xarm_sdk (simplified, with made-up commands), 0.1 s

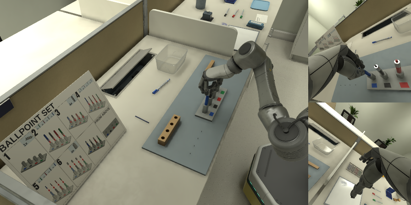R 604 -318 417, 0 0 -100, 100 0 0, 104, tips 9 -10 133, 25 112 135, 7 113 135, -11 113 131. L 569 278 142, 4 3 -100, -93 -37 -5, 3, tips 17 -40 135, 26 -58 136, 7 -61 135, -11 -46 63. Base. Camera 394 1125 865, 33 -65 -69, -89 -46 1
right.set_servo_cartesian([604.2, -318.5, 417.3, -179.9, 0.0, 90.0])
right.set_gripper_position(850)
right.move_thumb(8.8, -9.9, 133.1)
right.move_index(24.9, 112.2, 134.9)
right.move_middle(6.5, 112.7, 135.3)
right.move_ring(-11.4, 113.1, 131.3)
left.set_servo_cartesian([569.4, 278.1, 141.7, -177.1, 0.5, -68.1])
left.set_gripper_position(24)
left.move_thumb(16.8, -40.5, 134.5)
left.move_index(26.4, -58.2, 135.6)
left.move_middle(6.6, -61.1, 135.5)
left.move_ring(-10.6, -45.8, 63.0)
base.move(0.0, 0.0, 0.0)

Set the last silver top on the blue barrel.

right.set_servo_cartesian([604.4, -318.6, 417.1, -179.9, 0.0, 90.0])
left.set_servo_cartesian([569.5, 277.4, 136.5, -177.0, 0.4, -68.1])
left.set_gripper_position(0)
left.move_thumb(15.9, -46.7, 132.5)
left.move_index(25.8, -56.2, 134.8)
left.move_middle(6.3, -56.8, 133.4)
left.move_ring(-10.6, -45.8, 62.2)
